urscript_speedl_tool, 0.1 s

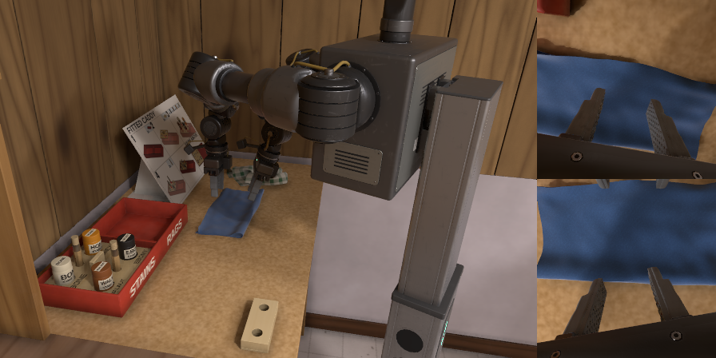R -33 603 1197, -34 94 -1, -5 0 100, 48. L -142 607 1222, 0 100 -1, 20 1 98, 48. Base. Camera 683, 1 42 91, 100 -3 0

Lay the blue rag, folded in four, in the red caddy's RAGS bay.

speedl(in_tool([-0.028, 0.014, 0.111, 0.00, 0.00, 0.00]), a=5) # right
rq_move(144) # right
speedl(in_tool([-0.001, 0.005, 0.113, 0.00, 0.00, -0.06]), a=5) # left
rq_move(144) # left
set_base([0.000, 0.000, 0.00])
